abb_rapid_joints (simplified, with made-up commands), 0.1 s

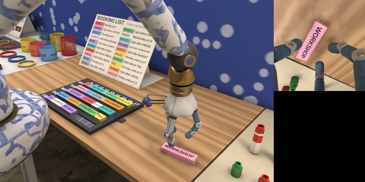R joints 55 48 21 97 -18 34 -36, 465 -306 68, 11 2 -99, 98 16 11, 48, tips 0 -43 146, 23 13 146, -23 14 146. Torso joints 566. Base. Camera -74 -643 514, 65 61 -44, 69 -73 1
MoveAbsJ [54.7,47.8,20.7,97.3,-18.0,34.1,-35.5], v10, fine, tool0;
g_MoveTo 47.8;
Set_thumb [0.0,-43.0,146.4];
Set_index [22.9,13.0,146.2];
Set_middle [-22.5,13.6,146.5];
Set_torso [565.6];
Set_base [0.0,0.0,0.0];

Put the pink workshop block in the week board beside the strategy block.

MoveAbsJ [54.8,50.1,20.1,95.5,-18.5,33.2,-36.2], v150, fine, tool0;
g_MoveTo 47.5;
Set_thumb [0.0,-42.6,146.1];
Set_index [23.1,13.0,146.2];
Set_middle [-22.1,13.5,146.4];
Set_base [-0.2,0.0,0.0];
